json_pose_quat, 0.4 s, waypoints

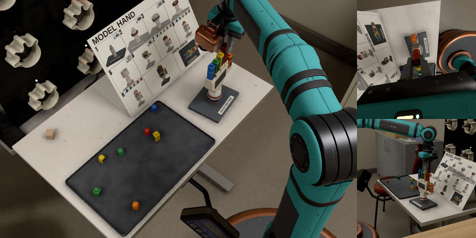R 426 -451 234, 0 1 -100, -99 14 0, 18. Camera 155 405 1089, 26 -52 -81, -90 -44 -1
{"arm": {"position": [0.426, -0.451, 0.234], "rotation": [0.003, -0.657, 0.753, 0.001], "gripper": 0.018}}

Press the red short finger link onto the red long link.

{"arm": {"position": [0.425, -0.452, 0.234], "rotation": [0.003, -0.657, 0.754, 0.002], "gripper": 0.028}}
